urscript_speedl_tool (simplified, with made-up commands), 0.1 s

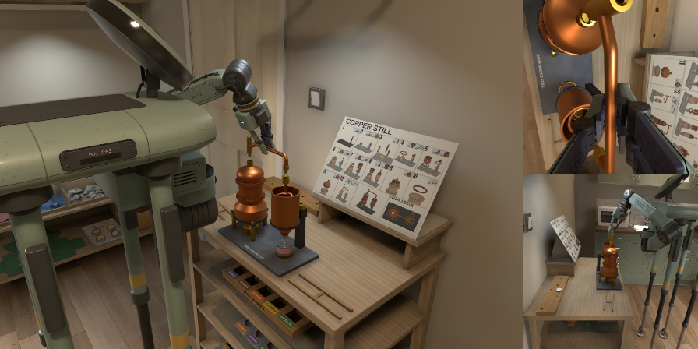R 13 364 1113, 32 91 26, 72 -41 56, 10. Base. Camera 715, 0 38 93, 100 0 0

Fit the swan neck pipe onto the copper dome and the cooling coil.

speedl(in_tool([-0.004, -0.003, 0.004, 0.00, 0.00, 0.00]), a=5)
rq_move(255)
set_base([0.000, 0.000, 0.00])
